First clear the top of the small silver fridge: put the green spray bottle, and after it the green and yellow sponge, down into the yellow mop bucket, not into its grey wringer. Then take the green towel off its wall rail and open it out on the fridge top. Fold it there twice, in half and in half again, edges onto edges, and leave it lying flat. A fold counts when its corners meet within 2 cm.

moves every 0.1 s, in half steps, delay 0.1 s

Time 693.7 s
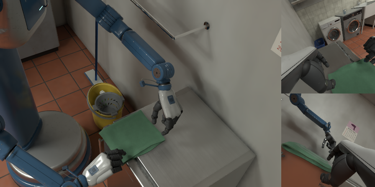C548 R486829433566557549548418531037t521526677i522607678m509562606r486557593l470556585e349765434 L535803465478597485446501584034t521472677i521395678m509438606r486443593l469445584e467735589

L488506487488502494500e493510497
L484506482487502492500e493510500
L482506481486502491500e488514504
L476506478483502490500e483516507
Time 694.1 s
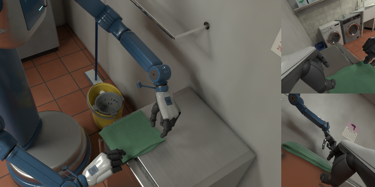C548 R486829433566557549548418531037t521526677i522607678m509562606r486557593l470556585e349765434 L533805461483596479447509585034t521472677i521395678m509438606r486443593l469445584e466738591

L474506477479502488500e483520510
L469506478476500488500e479524512
L466506477475500486500e476528515
L461502476473500487500e473528514
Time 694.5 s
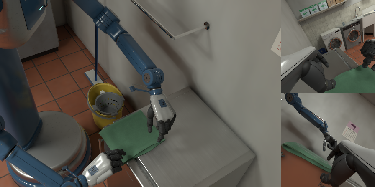C548 R486829433566557549548418531037t521526677i522607678m509562606r486557593l470556585e349765434 L529806455490594467450524583034t521472677i521395678m509438606r486443593l469445584e463742594

L459500478472498485500e472528515
L454498481471496487500e470528519
L451496484469496485500e469530522
L447494489469494485500e469530522
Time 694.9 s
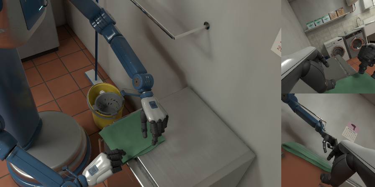C548 R486829433566557549548418531037t521526677i522607678m509562606r486557593l470556585e350765434 L522806449500587450453544576034t521472677i521395678m509438606r486443593l469445584e457748599

L445490493468492486500e469528525
L443488499469490488500e470524527
L440486506469486488500e475520530
L438482513470486489500
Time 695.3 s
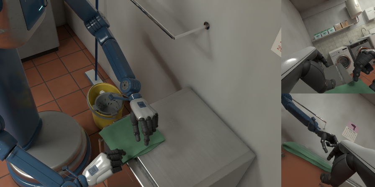C548 R486829433566557549548418531037t521526677i522607678m509562606r486557593l470556585e349765434 L513805447511574434455563563034t521472677i521395678m509438606r486443593l469445584e448756604

L437482518470484489500e478514531
L443484527473482490500e474516529
L442486532474480492500e473516527
L448486540475478493500e471516528
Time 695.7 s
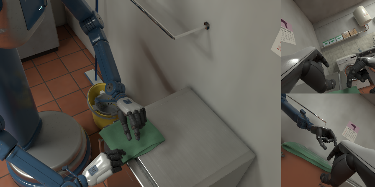C548 R486829433566557549548418531037t521526677i522607678m509562606r486557593l470556585e350765434 L502801450525558423454577544034t521472677i521395678m509438606r486443593l469445584e440761612

L448490547476476495500e467516526
L450492551479476495500e466516525
L452496557483474497500e466514525
L455496560484474499500e468514523
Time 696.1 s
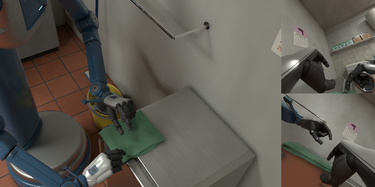C548 R486829433566557549548418531037t521526677i522607678m509562606r486557593l470556585e350765434 L494799457538546420452584525034t521472677i521395678m509438606r486443593l469445584e432765619

L456498562484474499500e466512522
L457502563487474499500e465512520
L460504564491474501500e467510519
L461504563492476503500e468510518
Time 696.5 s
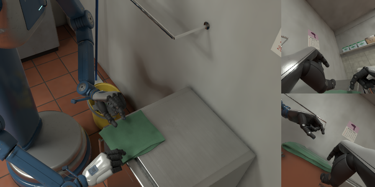C548 R486829433566557549548418531037t521526677i522607678m509562606r486557593l470556585e350765434 L484798472555537425449586505034t521472677i521395678m509438606r486443593l469445584e424768625

L463506559494476502500e472508515
L467508556494478502500e474508512
L469506552497480502500e477506512
L471506548498482504500e478506511
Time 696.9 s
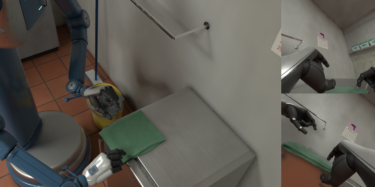C548 R486829433566557549548418531037t521526677i522607678m509562606r486557593l470556585e350765434 L478799484566535433447585493034t521472677i521395678m509438606r486443593l469445584e418769629

L476506542498484504500e483504507
L480506534498486501500e486504505
L484504529498490501500e488502504
L490502520500492500500e491502501
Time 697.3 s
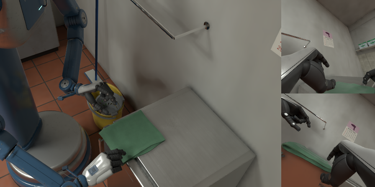C548 R486829433566557549548418531037t521526677i522607678m509562606r486557593l470556585e350765434 L473801493572536440446583486034t521472677i521395678m509438606r486443593l469445584e414770632

L495500514e496500501
L496500505500498500500e499502498
Le500500497
hold
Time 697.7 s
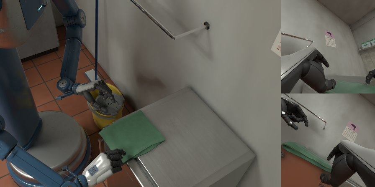C548 R486829433566557549548418531037t521526677i522607678m509562606r486557593l470556585e350765434 L472801496574536443447583484034t521472677i521395678m509438606r486443593l469445584e413770633

hold
L484518499499496498500t500501500
L469538495495494496500t500502500i500498500
L450558489490492493500
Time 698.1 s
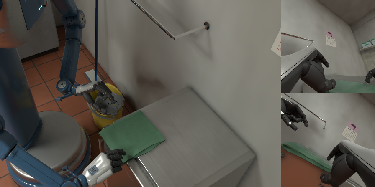C548 R486829433566557549548418531037t521526677i522607678m509562606r486557593l470556585e350765434 L470804495575536444447583483035t521472677i521395678m509438606r486443594l469445584e412771632

L446566487489490491500e457522423
L449568485490490493500t500501500e457518417
L462562485494490495500e464514423
L479554488496494498500e473508436
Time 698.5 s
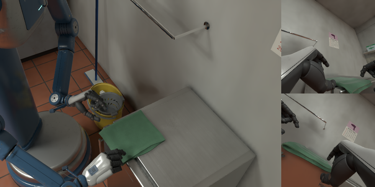C548 R486829433566557548548418531037t521526677i522607678m509562606r486557593l470556585e350765434 L461817493580526446454585473037t521474677i521393678m509438606r486443594l469445584e403775618

L490548490e483504448
L501540492501498502500e492500459
L504534492
L504520495
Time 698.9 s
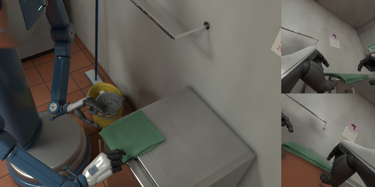C548 R486829433566557548548418531037t521526677i522607678m509562606r486557593l470556585e350765434 L459826490582524447456585471037t521474677i521393678m509438606r486443594l469445584e399776607

L500506500
hold
hold
R504498505 L506498491
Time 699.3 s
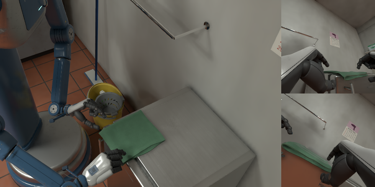C548 R486829433566557549548418531037t521526677i522607678m509562606r486557593l470556585e350765434 L460828490581525448456585471037t521474677i521393678m509438606r486443594l469445584e399776604

R509498509 L514498478
R511498509 L521498470
R511498509 L520498473
R510496510 L517498473
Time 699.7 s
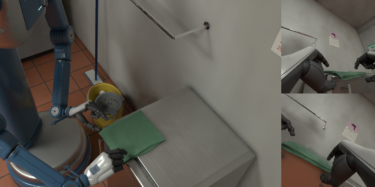C548 R488829434566557549548418531037t521526677i522607678m509562606r486557593l470556585e351765434 L463828485581525448456585471037t521474677i521393678m509438606r486443594l469445584e399775600

R511496512 L517496473
R510496510 L517498473
R510496510 L517496473
R509492509 L515494479
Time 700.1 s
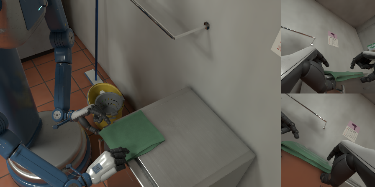C548 R490829435566557549548418531037t521526677i522607678m509562606r486557593l470556585e353766435 L467828479582525448456585471037t521474677i521393678m509438606r486443594l469445584e400774593

R506484508 L511486485
R504476505 L505480494
R499472506e492494489 L502476499e513500511
R498472504 L498476504e513500515
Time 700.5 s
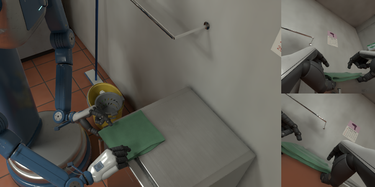C548 R492826436566558549548418531037t521526677i522607678m509562606r486557593l470556585e353766435 L469826476581525448455585471037t521474677i521393678m509438606r486443594l469445584e401774590

R500472503 L500476503
R502472503 L500478503
R505476504 L502478503
R507482507 L501482504
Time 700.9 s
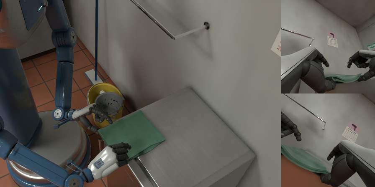C548 R492821437566558548549418531037t521526677i522607678m509562606r486557593l470556585e349765433 L469821476581526448455585472038t521474677i521393678m509438606r486443594l469445584e403774594

R509486509 L502484503
R506490508
hold
Rt500505500
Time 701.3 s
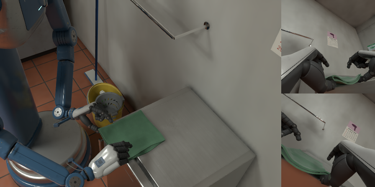C548 R493819437566558548549419531042t521522677i522607678m509562606r486557593l470556585e349765432 L469819476581526448455585472038t521475677i521393678m509438606r486443594l469445584e404774596

hold
Rt500507499
hold
Rt500508499
Rt500509499 L501498504
hold
Rt500510499 Lt499499500
hold
Rt500511499
R502494506t501511499
R502490506t501512499 L500494503t498498500
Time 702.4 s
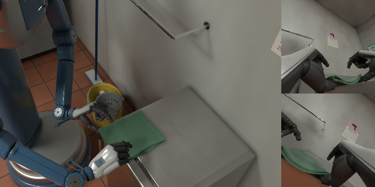C548 R493820437566558548549419531041t521523677i522607678m509562606r486557593l470556585e349765432 L469819476581525448455585471038t522475677i521393678m509438606r486443594l469445584e404774596

R504486505 L500492503
R505484506t501512499 L500492503
R501490504t500498500 L500494503
Rt499493501 Lt501500500
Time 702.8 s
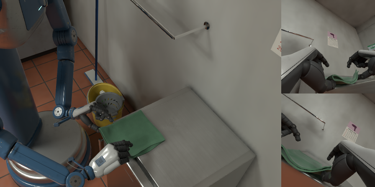C548 R494818438566558548549418531030t522533676i522607678m509562606r486557593l470556585e349765432 L470818477581525448455585471037t521474677i521393678m509438606r486443594l469445584e404774597

Rt499492501 Lt501501500
hold
Rt500498500
hold
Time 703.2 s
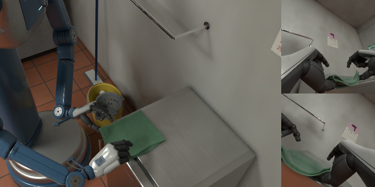C548 R494817438566557548548418531037t521526677i522607678m509562606r486557593l470556585e348765432 L470818477581525448455585471038t521474677i521393678m509438606r486443594l469445584e404774597

hold
L498498501
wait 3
R497498502t500504500i499496500 L497498502t500495500i500504500
R496500501t500506500i499494500 L496500501t500494500i500505500
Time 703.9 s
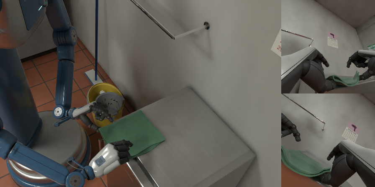C548 R494817438566557548548418531038t521526677i522607678m509562606r486557593l470556585e349765432 L470818476581525448455585471038t521474677i521393678m509438606r486443594l469445584e404774597

R496502501i500494500 L496502501t500494500i500505500
R496502501t500505500i500494500 L496502501t500495500i500505500
R496502501t500504500i500494500 L496502501t500495500i500505500
R496500501t500504500i500494500 L496502501t500495500i500505500
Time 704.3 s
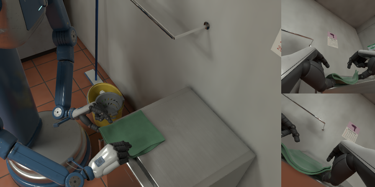C548 R493818437566557548548418531028t521532677i521601678m509562606r486557593l470556585e349765433 L469819476581525448455585471028t521468677i521398678m509438606r486443594l469445584e404774596

R496500501t500504500i500493500 L497502500t500495500i500505500
R496500501t500505500i500494500 L497502500t500495500i500506500
R496502501t500505500i500493500 L496502501t500495500i500506500
R496502501t500505500i500493500 L496502501t500495500i500506500
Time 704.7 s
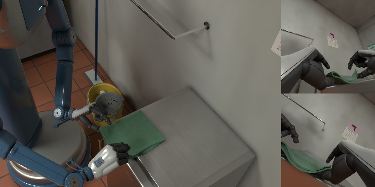C548 R493819437566557548548418531018t521538677i522592679m509562606r486557593l470556585e348765433 L469820476581525448455585471018t521461677i522406678m509438606r486443594l469445584e403774595

R496502501t500505500i500493500 L496502501t500495500i500506500
R496500501t500505500i501493500 L497502500t500495500i500506500
R496500501t500505500i501493500 L497502502t500494500i500506500
R496500501t500505500i501493500 L497502502t500494500i501506500
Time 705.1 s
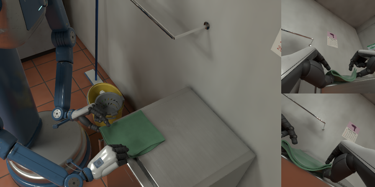C548 R492820437566557548548418531009t521543677i522584679m509562606r486557593l470556585e348765433 L468821475581525448455585471009t521456677i522412678m509438606r486443594l469445584e403774594

R496502501t500505500i501493500 L496502501t500494500i501506500
R496502501t500505500i501493500 L496502501t500494500i501506500
R497502500t500506500i501492499 L496502501t500494500i501506500
R496502498t500506499i501493498 L497502502t500494500i501506500
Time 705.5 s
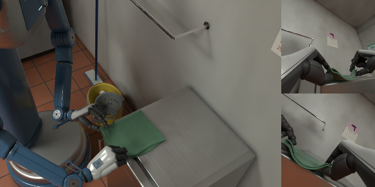C548 R492821436566557549548418531000t522549677i523576679m509562606r486557593l470556585e348765433 L467822475581525448455585471000t522448677i523420679m509438606r486443594l469445584e402774593

R496502501t500507499 L497502500t500493499i501507499
R496502501t500508498i501492498m500500499 L497502500t500492499i501508498
R496500501t501518494i503482493m500500496r500501497l501500497 L496502501t500491497i501509497m500500499
R496500501t502528490i505471488m500499495r500500496 Lt501480493i503519493m500500496r499499497l501499498
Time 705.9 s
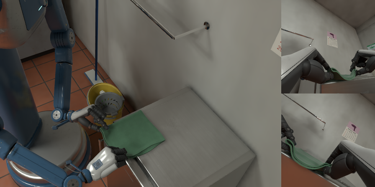C548 R491822436566557549548418531000t522551677i523575679m509562605r486557593l470556585e349765433 L467823475581525448455585471000t522447678i523422680m509438606r486443594l469445584e402774592

Rt503531488i506469486m500500495r500500496l501501496 L497500502t502471489i505529489m500501495r500500496l501499496
Rm500500495r500500496l501501496 Lt503467487i506532487m500500495r500500496
Ri505470487m500500496r500500496 L498498501m500500495r500500496l501499496
Rm500500496r500501496l500501497 Lm500500496r500500496l501499497
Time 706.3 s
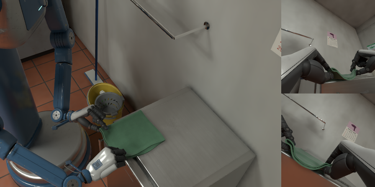C548 R491822436566557548548418531000t522552677i523574679m509562598r486557588l470557579e349765433 L467823475581525448455585471000t522446678i523424679m509438600r486443589l470444580e401774592

Rm500500496r500501496l500501497 Lm500500496r500499496l501499497
Rm500500496r499501496l500501497 Lm500500496r500499496l500499497
Rm500500496r499501496l500501497 Lm500500496r500499496l500499497
Rm500501496l500501497 Lm500500496r499499496l500499497
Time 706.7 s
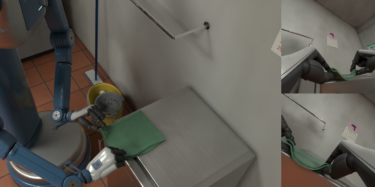C548 R491822436566557549548418531000t522552677i524573679m509562593r486558583l470558575e349765433 L467823475581525448455585471000t522446678i523424679m509438594r486442584l470442576e401774592

R500496503r500502498l500501497 L500496503m500499496l500499497
R505486506498500504500m500502498 L505488506496500505500r499498498
R513474511496500508500r500502499e495488479 L512476513493500510500m500498498r500498498e515500528
R522462516493500510500r499502499e492482469 L520466518491500514500l500500499
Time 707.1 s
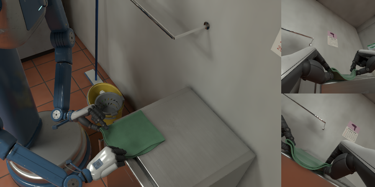C548 R492821436565559548550419532000t522552677i524573679m509563589r486560580l469559572e348765433 L468822475581526447453583470000t522446678i523424679m509437590r486441581l469441573e401774593

R527456520491500511500 L525460521487502517500r500498499
R529454523491500514500 L528456522486502518500
R531454522489500515500 L529456526487500519500
R536452526488500518500 L533458528487500519500
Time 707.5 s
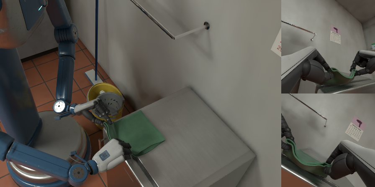C548 R497814440559568545557426537000t522551677i524573678m509564589r485561579l469559572e347761426 L473814479577532444443574464000t522446678i523424679m509436589r486439579l469441572e405775603

R542452527487500519500 L537460530485500521500
R544454530485500521500 L539460531485500521500
R545456532484500522500e552434418 L539460531485498521500e516494540
R543460533484500522500e563426420 L539466531485498521500
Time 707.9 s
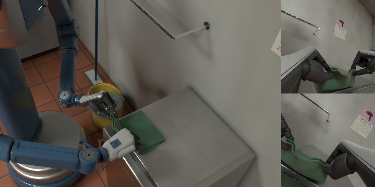C548 R505806445548579538567439543000t522551677i524573678m509564589r485561579l469559572e351752413 L480807484571538441433560458000t521446678i523424679m509436589r486439579l469441572e406774614

R542466531485502521500e572426428 L539472531485500521500
R539478531485502521500e577438449 L535484529485500521500
R540490528485500521500e581448466 L535494529485500521500
R540498528485500521500e584460484 L533504525484500522500
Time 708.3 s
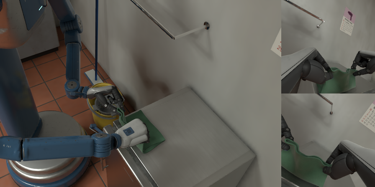C548 R514802450534589529575455548000t522551677i524573678m509564589r485561579l469559572e365738399 L488803489565542437424544452000t521446678i523425679m509436589r486439579l469441572e409773622

R539504526484500522500e582472497 L534508527486498522500
R537508527484500522500 L532512527486498522500
R536512526484500522500 L532514527486500522500
R535516524487500519500 L529520526487500519500
